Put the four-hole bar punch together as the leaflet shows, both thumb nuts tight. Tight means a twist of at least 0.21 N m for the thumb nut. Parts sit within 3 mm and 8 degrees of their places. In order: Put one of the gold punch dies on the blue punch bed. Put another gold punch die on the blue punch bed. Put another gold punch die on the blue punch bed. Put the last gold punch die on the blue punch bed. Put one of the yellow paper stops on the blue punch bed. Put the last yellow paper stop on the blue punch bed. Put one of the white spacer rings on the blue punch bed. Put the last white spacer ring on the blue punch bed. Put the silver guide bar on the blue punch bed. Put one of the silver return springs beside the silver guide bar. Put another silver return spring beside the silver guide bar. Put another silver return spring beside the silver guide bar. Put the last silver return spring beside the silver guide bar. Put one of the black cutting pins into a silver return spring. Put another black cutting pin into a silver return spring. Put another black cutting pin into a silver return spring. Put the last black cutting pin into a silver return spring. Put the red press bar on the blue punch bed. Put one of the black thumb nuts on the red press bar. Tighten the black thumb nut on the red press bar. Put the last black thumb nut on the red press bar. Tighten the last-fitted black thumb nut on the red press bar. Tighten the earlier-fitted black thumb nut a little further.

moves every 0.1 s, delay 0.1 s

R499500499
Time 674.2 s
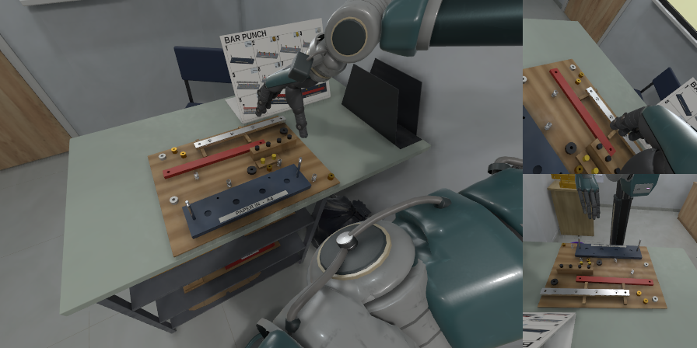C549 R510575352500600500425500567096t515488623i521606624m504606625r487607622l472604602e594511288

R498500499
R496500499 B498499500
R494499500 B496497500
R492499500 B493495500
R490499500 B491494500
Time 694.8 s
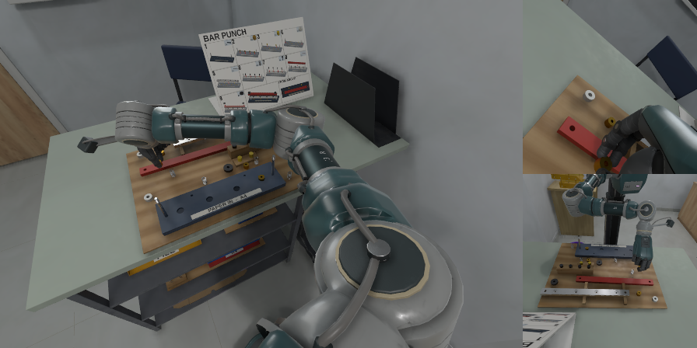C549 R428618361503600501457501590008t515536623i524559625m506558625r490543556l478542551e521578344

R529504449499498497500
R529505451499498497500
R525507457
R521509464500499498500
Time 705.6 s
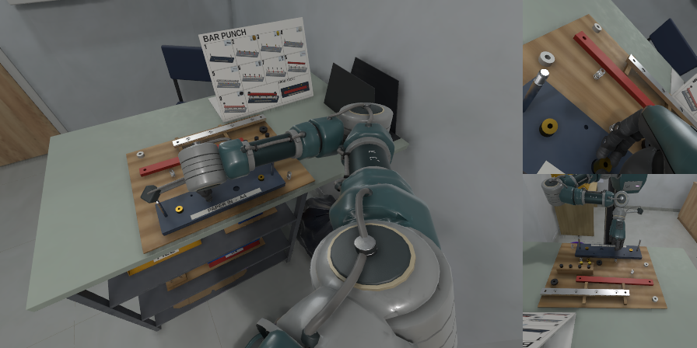C549 R464624339510599500453505588008t515535624i524557625m506558625r490543556l478542551e551574342

R501505499
R501505499
R500502500
R498500500
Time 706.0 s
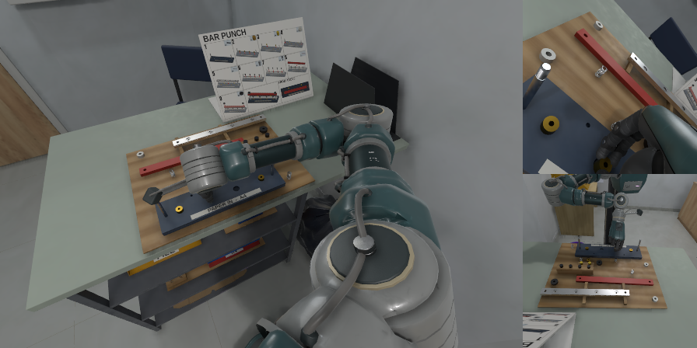C549 R465626339510599500453505588007t515535624i524557625m506558625r490543556l478542551e551574341

R497500500
R500501499502499505500
R503501498503499509500
R503500497503499507500
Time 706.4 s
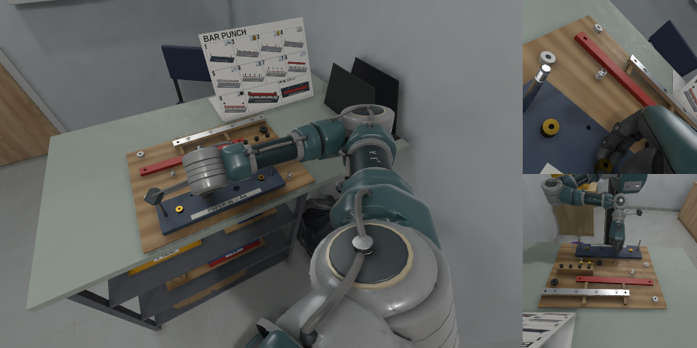C549 R464627340506600502453501588007t514534624i524557625m506557625r490543556l478542551e552574341

hold
hold
R500500499
Rt502513496i498492497m500494497
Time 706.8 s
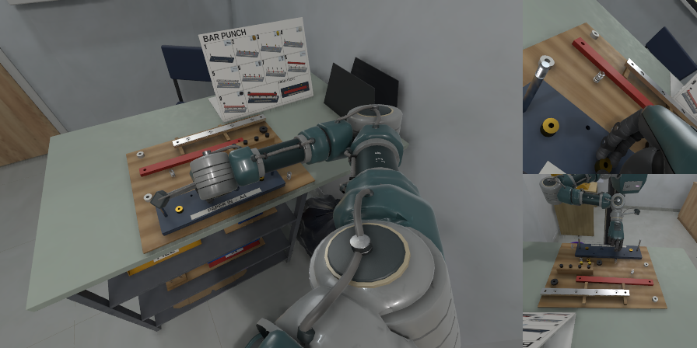C549 R464627339502600503452498588007t514535624i524557625m506558625r490543556l478542551e555574340

R501500499501501503500t501505499i499497499m500498499
R501501498501501505500t500499500i500501500m500501500
R502501498501501504500t500499500m500501500
R501501498t500498500i500502500m500502500
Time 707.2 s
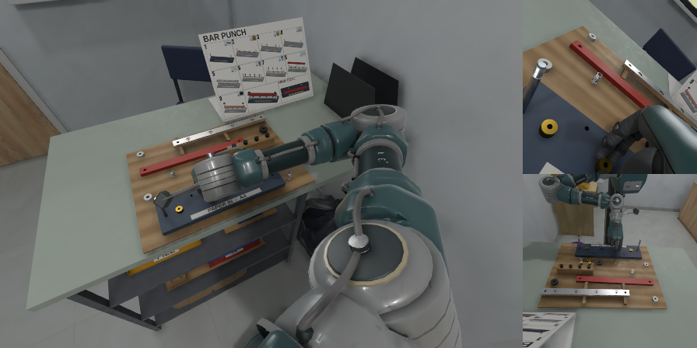C549 R464627340497600504453495588010t514534624i525558626m506559625r490543556l478542551e557573340

Rt500497500i500502500m500502500
R500499499500499500500
R501493500500496500500t500493501i499506500m500505500r500499502l500499501
R502486502500492500500t501493501i499505500m500504500r500500504l501498505
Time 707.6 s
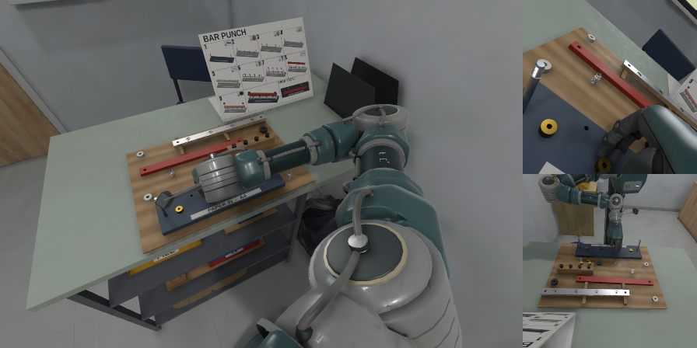C549 R465627340497600504453495588014t514532624i525561626m506561625r490543556l478542551e558573339

R507486509498482499500t501497501r500499504l500499503
R512491516497473499500t501500500i500501500r500498506l501498505
R516494521497468500500r500498505l500500503
R516496521497466500500r500500503
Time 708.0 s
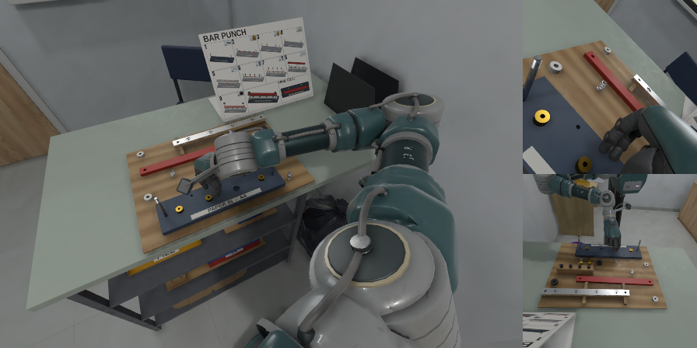C549 R468622344498600501429498571023t515527625i524565626m506565625r490541562l478540556e567565336

R515497521498468500500r500500502l500500502
R514497521498470500500r500500502
R513498520498471500500
R513499520498471499500l501500501
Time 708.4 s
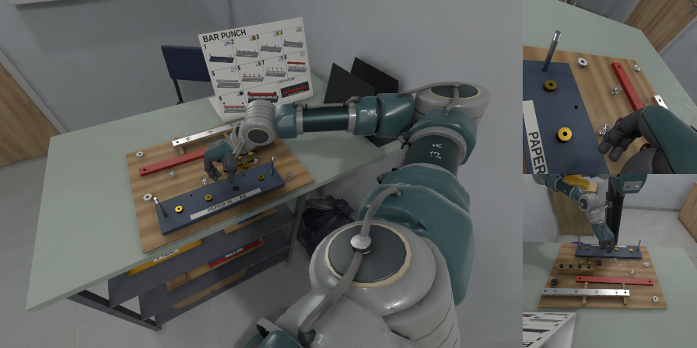C549 R474621353499600496405501532022t515528624i524565626m506565625r490541565l478540559e576558331

R513500519499469499500
R513501519499467498500l501499501
R514502519499466498500
R514503519498466498500
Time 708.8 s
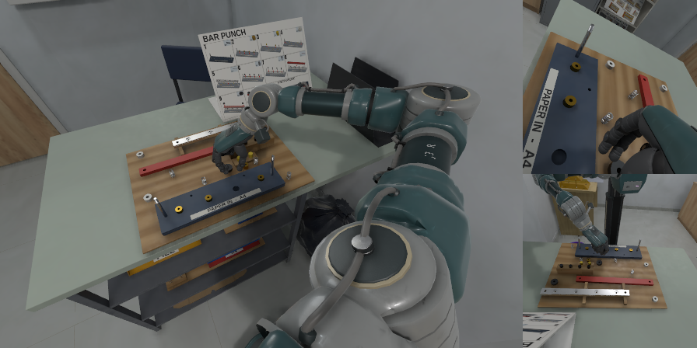C549 R480622362504600495401503488022t515528624i524565626m506565625r490541566l479539560e574559332

R514505519499466498500e473512515
R513506519500466497500
R511507516501470497500
R508509511500478498500
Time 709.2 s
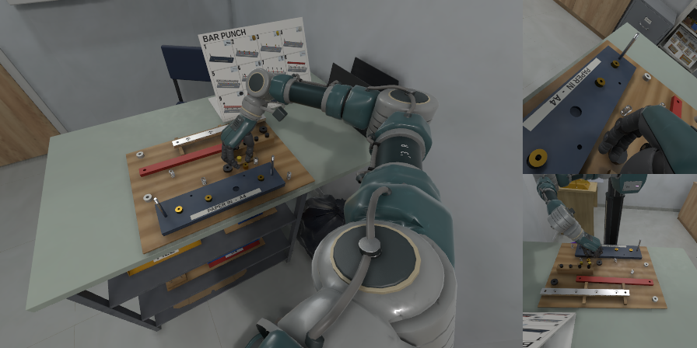C549 R486624370509600496418505443022t515528624i524565626m506565625r490541566l479539560e564564338

R505508506500487498500
hold
hold
R500499498501500500500
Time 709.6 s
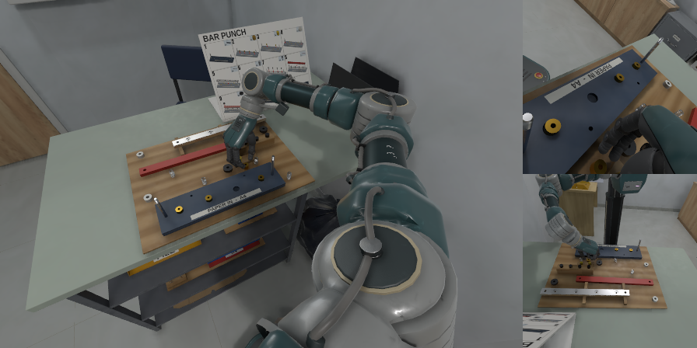C549 R488627373511599497428506431022t515528624i524565626m506565625r490541566l479539560e557567340

hold
hold
R500500498501499500500
R500501497501498500500
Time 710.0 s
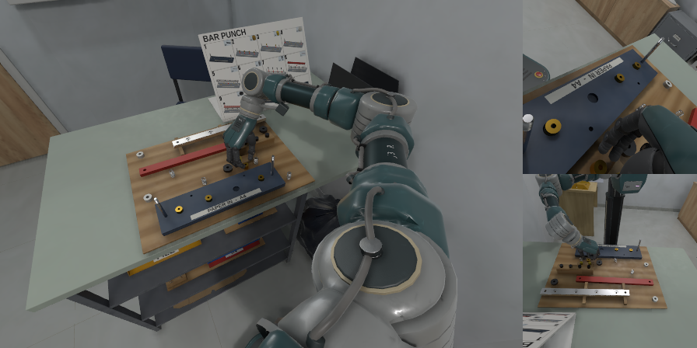C549 R488627373511599498428507431022t515528624i524565626m506565625r490541566l479539560e557567340

R500503498
R500505499500499500500
R500506499
R501506498t500503500i500496500m500497500
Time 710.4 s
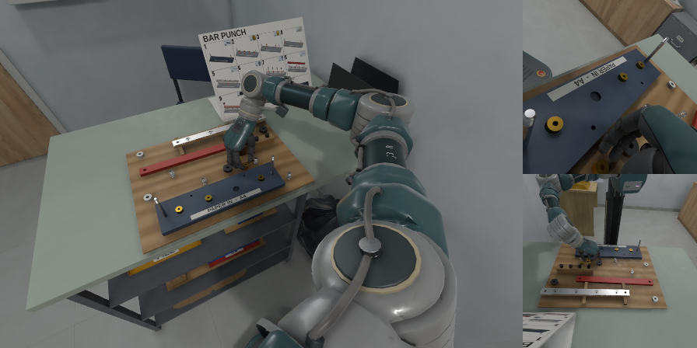C549 R488629373511599499430507429022t515528624i524565626m506565625r490541566l479539560e557568340

R501505498t500505500i500494500m500495500
R500503498i500494500m500495500
Rt500505500i500495500m500495500
Rt500504500m500496500
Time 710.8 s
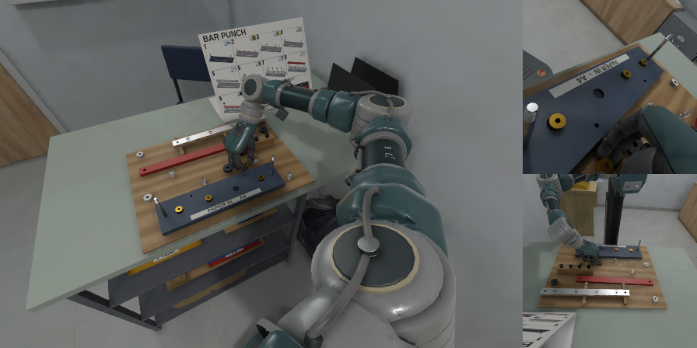C549 R488631373511599499430507429013t515532624i524560626m506561625r490541566l479539560e557569340

R500499499t500503499i499498499m500499499
Rt500510497i499495498m500496498r500500498l500501498
Rt501516494i498493497m499493496r500500497l500500497
Rt501514495l501500497
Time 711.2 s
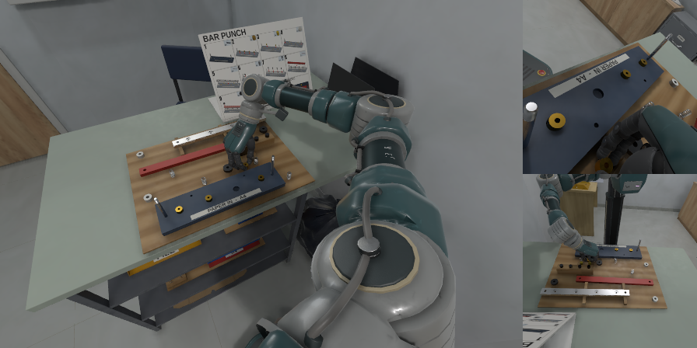C549 R488631373511599499430507429010t515534624i524558625m506560625r490541565l479539559e557569340

R500496499t501513496i499493498r500500497l501500497
R500492499m500492497r500500497
R500488499t501512496l500500498
R500487498r500500497l500500498
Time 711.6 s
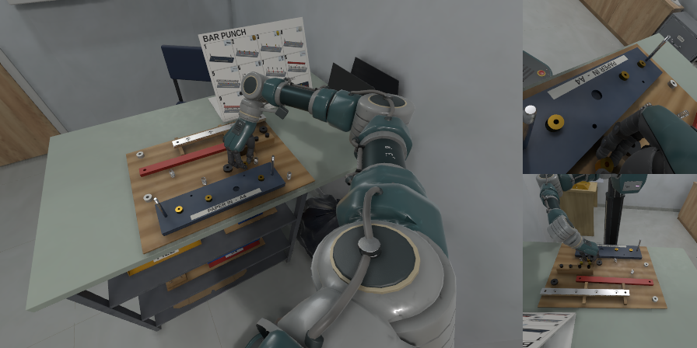C549 R488629373511599499430507429008t515535624i524557625m506559625r490540561l479539555e557568340

R500490498
R500493499r500501497l500501498
R500496499
hold
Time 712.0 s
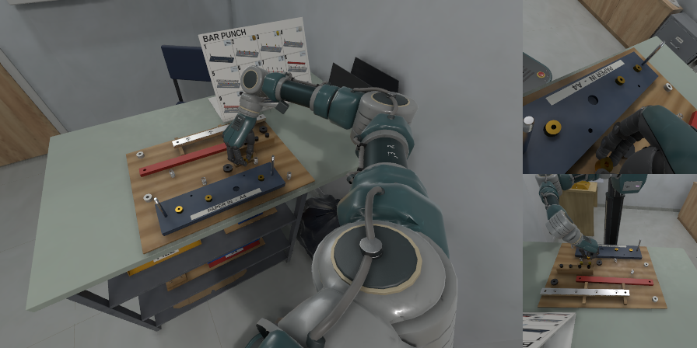C549 R488625373511599499430507429008t515535624i524557625m506559625r490541558l479540553e557567340

Rr499501498l500501499
hold
R500498497
R499495490500500502500
R497491481500501504500
R495491467501501507500
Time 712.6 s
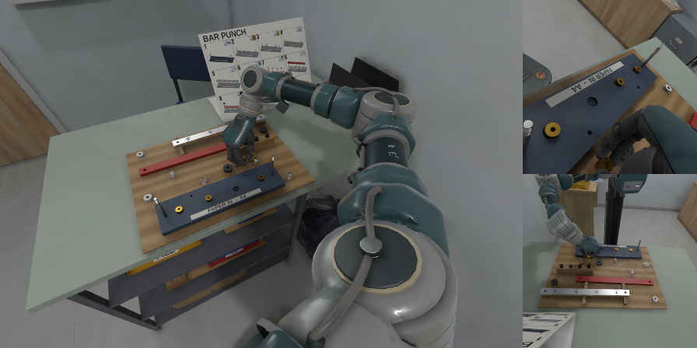C549 R487624371510599499430506429008t515535624i524557625m506559625r490542556l478541552e559567340

R493494457501502509500
R493499456500502510500t501513496i498492497r500501499l500501499
R493503461500502509500t501515495m500491496
R495506472500501506500t501517494i497491496
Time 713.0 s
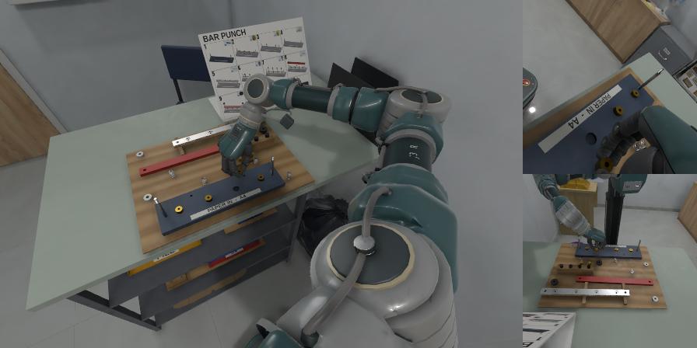C549 R484622357499600500428499431008t515535624i524557625m506559625r490542556l478541551e569563335

R498507483500501504500t501515495i498492497
R499505492t501513496i498493498m500492497
Rt501512497m500493497
Rt501512496
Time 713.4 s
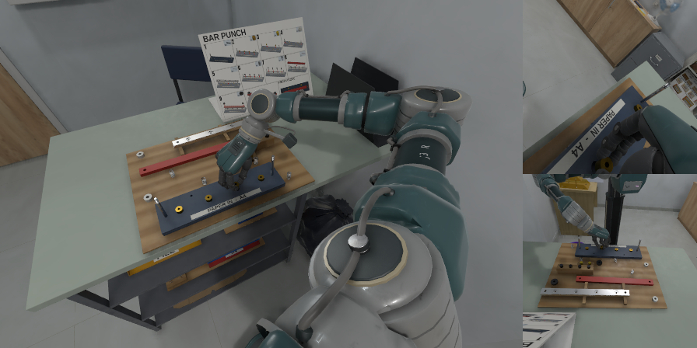C549 R483625349492600500427495432008t515535624i524557625m506559625r490543556l478542551e573561333

hold
hold
R500502499
R499504499
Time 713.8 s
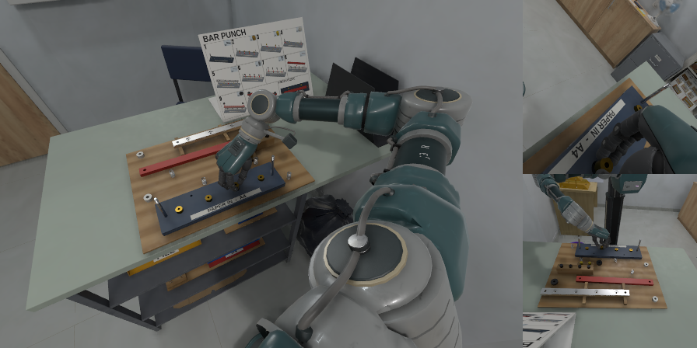C549 R483625349492600500427494432008t515535624i524557626m506559625r490543556l478542551e573561333

R499504499
R500502498
R502501498
R504500497500499499500
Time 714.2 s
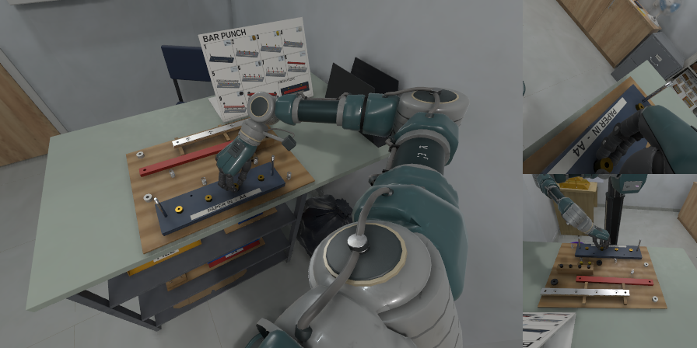C549 R482626349492600500427494432008t515535624i524557626m506559625r490543556l478542551e572561333

R501501498499499495500
R498501500498500492500
R498501500498500494500m500492496
hold
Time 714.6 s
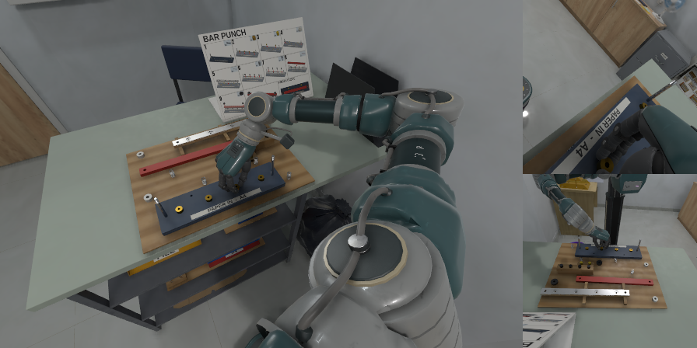C549 R483627348498600499427498431008t515535624i524557626m506559625r490543556l478542551e570563334

R500499499500500499500t501513496
Rt501512496
Ri499493497
Rt501509497i499495498m499494497
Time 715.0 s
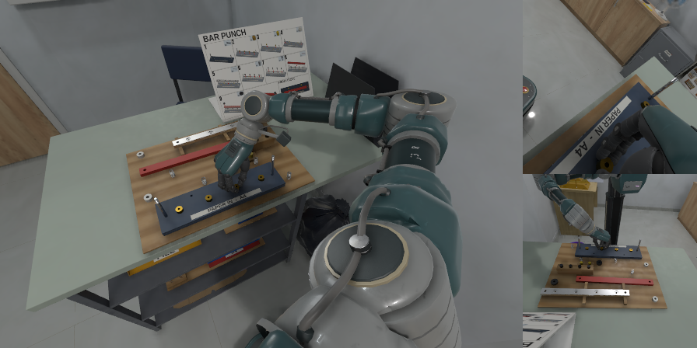C549 R483627349501600498427499431008t515535624i524557626m507560625r490543556l478542551e569563335

R499500499499500497500t500503499i500498499m500498499
R498499499498500495500t500499500i500501500m500501500
R498499499498500496500t500499500i500501500m501501500
R500500499499501498500t500499500i499502500m500503500
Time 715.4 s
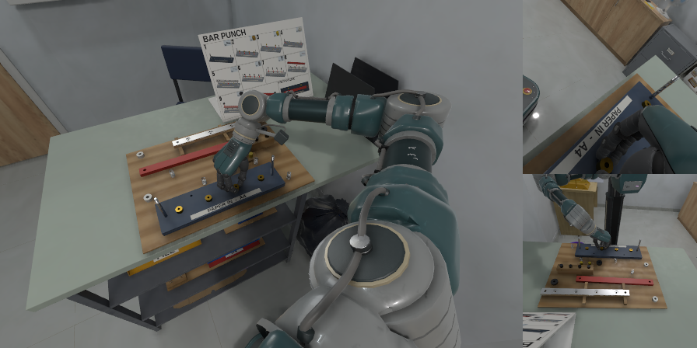C549 R483627349504600496427500431010t515533624i524558625m506560625r490543556l478542551e568564336

R500500498t500498500i499503500m500503500
R500498498m500503501
R500492499t500496500i500506500m500505501r500499502l500499501
R501485502501501500500t500498500r500498506l501498505
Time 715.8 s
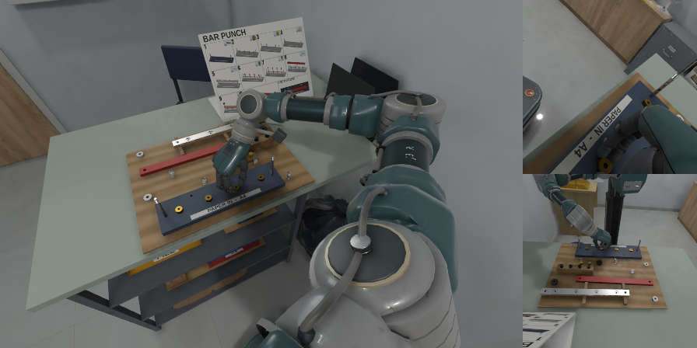C549 R483627349506600495427501432015t515531624i523561626m507562625r490543556l478542551e567565336

R504483514501505501500i500503500m500502500r500499504l500498504
R508486528501509502500r500498504l501498504
R512491539502512502500m500499500r500499505l501499504
R513495544503513502500
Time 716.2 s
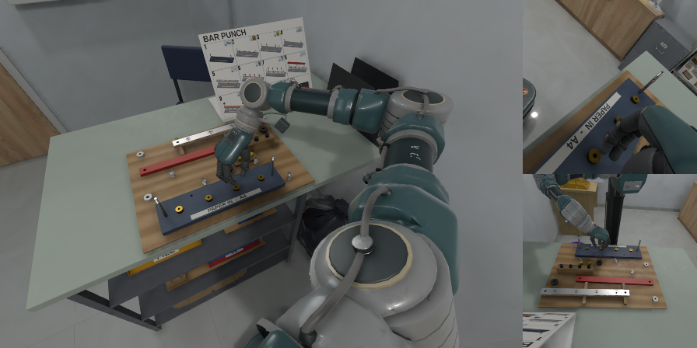C549 R484621355504600496422501437021t515529624i523565626m507566626r490541561l478540555e569563335

R513499544502513502500t500499500r500501503l500500503
R513502542502512502500r500500502
R511505535503510501500r500500501l500500501e495501503
R509507527503508501500e496499503
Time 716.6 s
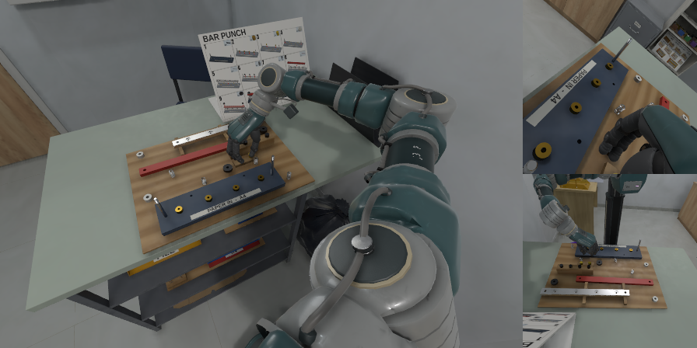C549 R489620373501600498412499452021t515529624i523565625m507565626r490540565l478539559e568563335

R506507518502506501500
R504506510
R502504504501501500500
hold
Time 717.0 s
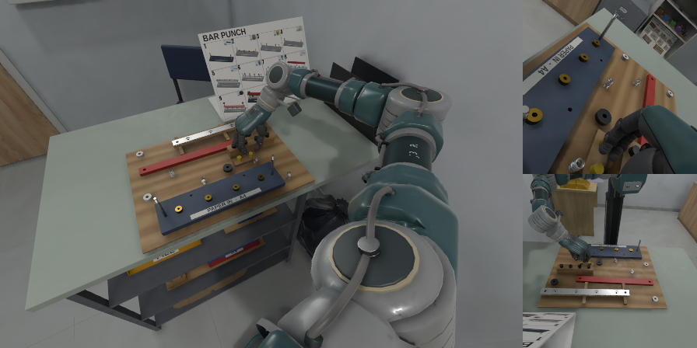C549 R492623382499600500408499460022t515528624i523565625m507565626r490540566l478539559e567563336

hold
hold
R498502497500501499500
R497504497
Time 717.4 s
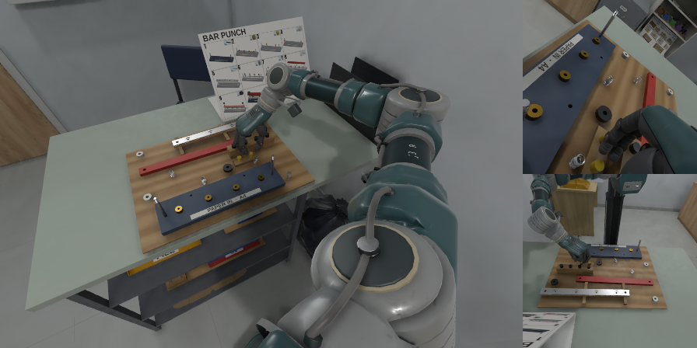C549 R492624383500600500408500461022t515528624i523565625m507565626r490540566l478539559e567563336

R498507497
R499508497t500502500i500497500m500497500
R500507498t500504500i500495500m500494500
R500504498t500504500i500495500
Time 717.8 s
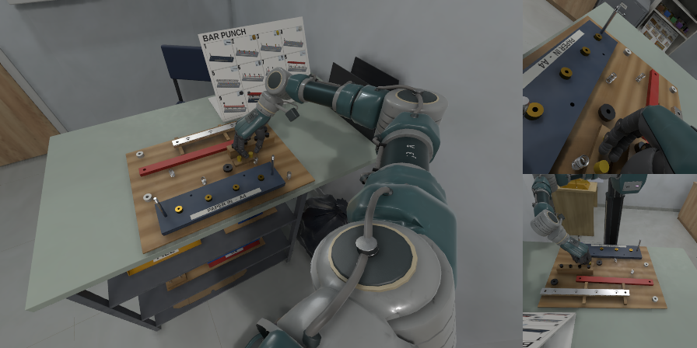C549 R492627382500600500408500461019t515529624i523564626m507564626r490540566l478539559e567564336

Rt500504500i500494500m500494500
Rt500504500i500494500m500494500
R500499499i500494500m500494500
Rt500499500i500494499m500499499
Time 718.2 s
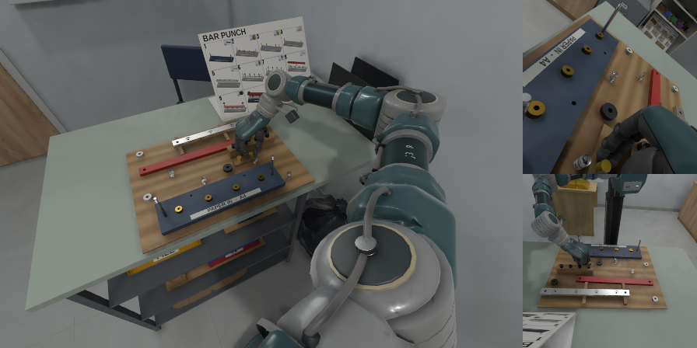C549 R492628382500600500408500461008t515533624i524557626m507557626r490540566l478539559e566564336

Rt501503499i500498499m500497498
R500499499t501512497i499496498m499494497r500501498l501500499
R500496499t502517495i499495498m499492497r500500497l501500497
R500493499t501515495r500500497
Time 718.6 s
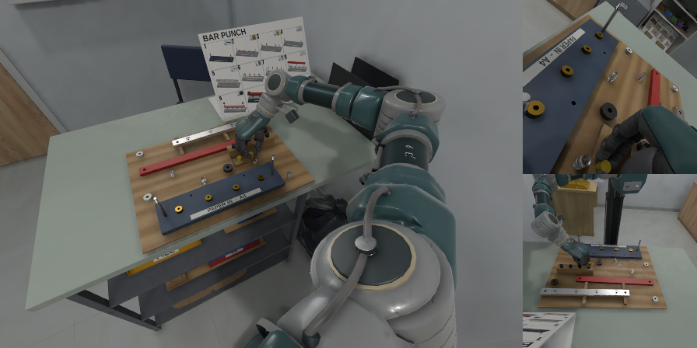C549 R492628382500600500408500461006t515534624i524555625m506555625r490540565l479539559e566564336

R500489498i498493498r500500497l501500497
R500488498m500491496r500500497l501501497
R500489499i498493497r500500497
R500492499
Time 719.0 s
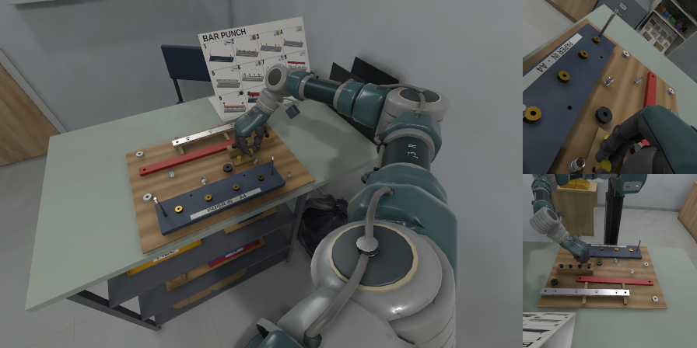C549 R492624382500600500408500461005t515535624i524554626m507555626r490540561l479540555e567563336

Rm499492496r500501497l500500498
hold
hold
R499496490501500502500r500501498l500501499
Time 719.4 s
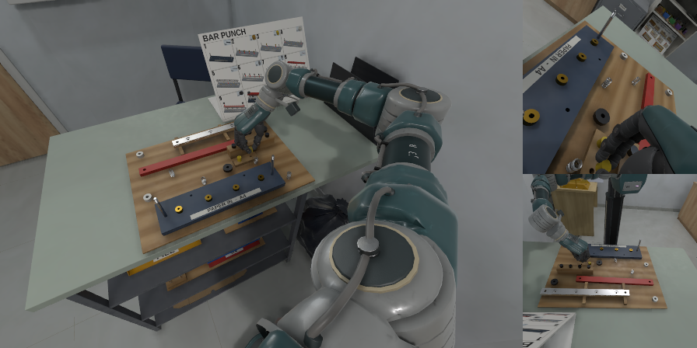C549 R492623382500600500408500461004t515535624i524554625m506555626r490541558l479540553e567563336

R498494480501500504500
R497494467502500508500
R496497459503500510500r499501499l500501499
R496500459504500510500t500514496
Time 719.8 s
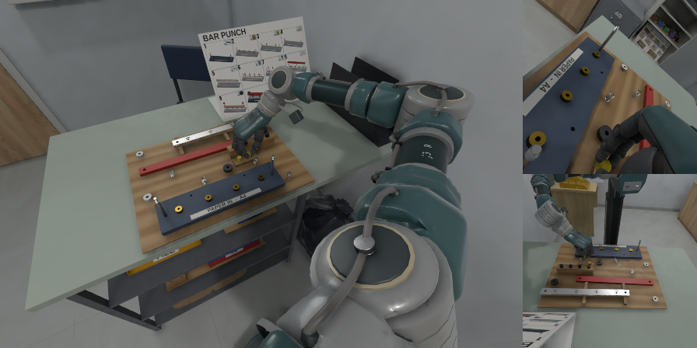C549 R490621373492600502408494461004t515535624i524554625m506555626r490542557l479541552e573560333

R496503465503500509500t501516494i498493497m499491495r499501499
R496506476502499507500t501518494i498492497m499490495
R498506485501499504500t501519493m499489495
R499504493500500502500t500513496i499494498m500492497
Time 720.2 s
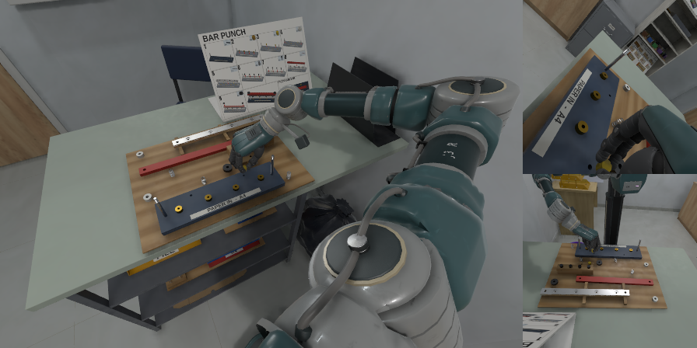C549 R488622361481598507410486460004t515535624i524554625m506555625r489543556l478542551e581554327

Rm500492496r500501500
R500500498
hold
hold
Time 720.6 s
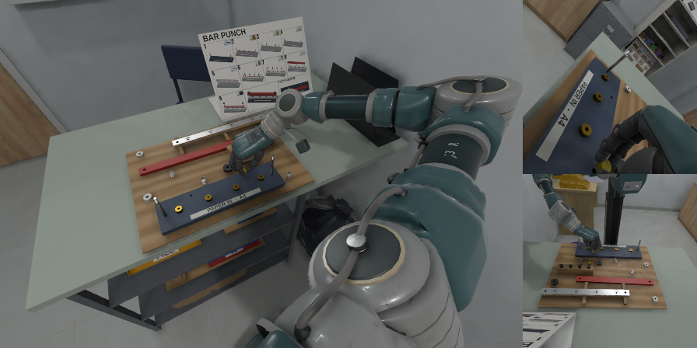C549 R488623360480598506410484460004t515535624i524554625m506555626r490543556l478542551e581553326

hold
R499502499
R498504500
R499504499
R501502499
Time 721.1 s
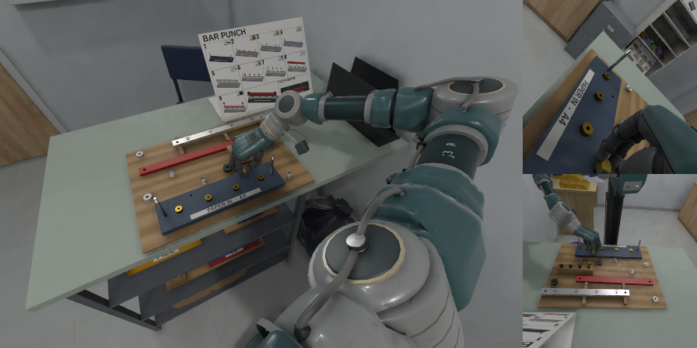C549 R487625360480598506410484460004t515535624i524554625m506555626r490543556l478542551e581554327

R503501498
R503501497500500499500
R499501498498500493500
R495501500496500487500
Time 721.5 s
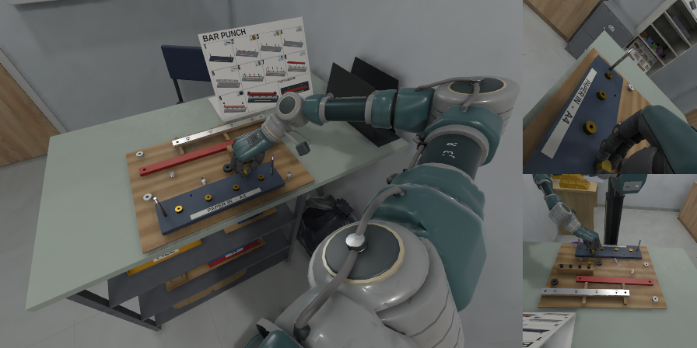C549 R488625360482598506409485460004t515535624i524554625m506556626r490543556l478542551e581553327

R496501500497500490500
R498499500499500496500
hold
hold
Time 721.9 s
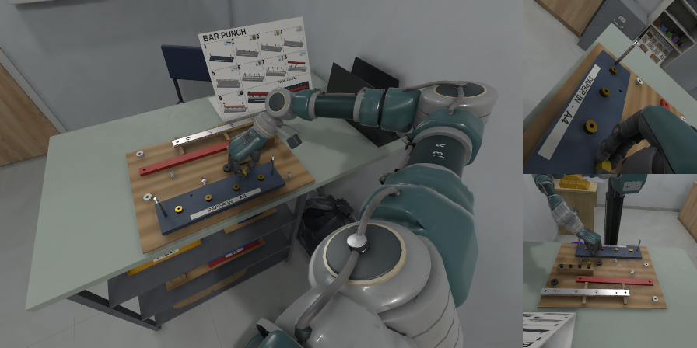C549 R488626360493600502408494461004t514535624i524554625m506556626r490543556l478542551e578557329

R499500499499500496500t500510497i499496498m500494497
R497501499498500493500t500503499i500499499m500498499
R498501499498500494500t500499500i500501500m500501500
Rt500499500i500501500m500501500
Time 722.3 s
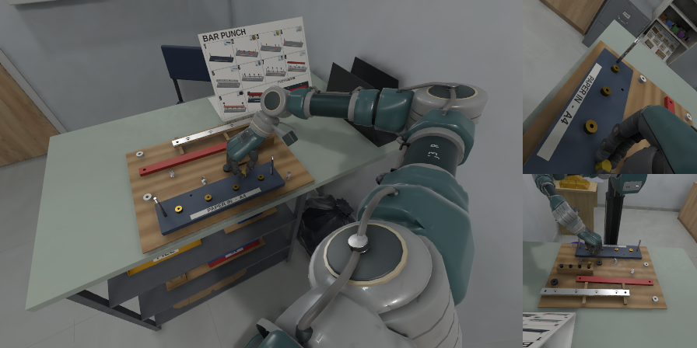C549 R487626360499600500408499461006t514534624i524554625m506556626r490543556l478542551e576558331

Rt500499500i500502500m500502500
R500498499t500498500i500503500m500502500
R500492500t500494500i500508500m500507500r500499501l500499501
R499485503t500491500i500511500m500511499r500500503
